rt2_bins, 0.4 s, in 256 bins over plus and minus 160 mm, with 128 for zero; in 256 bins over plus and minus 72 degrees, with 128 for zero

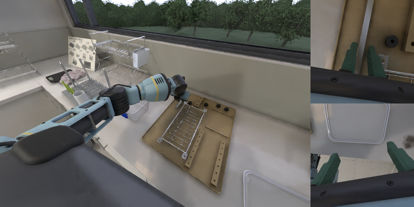R 354 -382 1107, 0 0 -100, 20 -98 0, 90. L 728 118 888, 50 -8 -87, -15 -99 0, 20. Base. Head 26 43. Camera 171 37 1353, 65 33 -68, 45 -90 0

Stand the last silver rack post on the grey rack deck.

0 128 128 128 128 128 128 48 136 126 116 128 128 128 209 128 128 128 128 128
